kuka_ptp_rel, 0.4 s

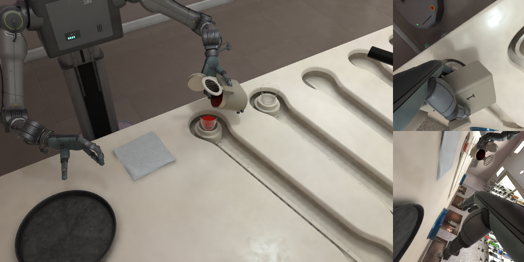R joints 20 21 108 57 -50 -108, 746 -238 161, 98 0 -21, 0 100 0, 114, tips 18 -13 147, 25 124 148, 5 125 149, -15 125 145, -33 123 122. L joints 9 53 121 57 -74 -138, 616 445 134, 96 -3 -27, 26 40 88, 74, tips 19 -9 148, 25 -100 149, 5 -101 149, -14 -101 145, -33 -97 130. Torso joints 825. Camera 1661 -295 1251, -59 34 -73, 50 87 0

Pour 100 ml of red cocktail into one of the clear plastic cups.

R: PTP_REL {A1 -0.01, A2 -0.02, A3 0.07, A4 -0.06, A5 -0.03, A6 0.04}
L: PTP_REL {A1 1.75, A2 8.67, A3 4.41, A4 4.04, A5 1.06, A6 15.54}
L: GRIP(59.4)
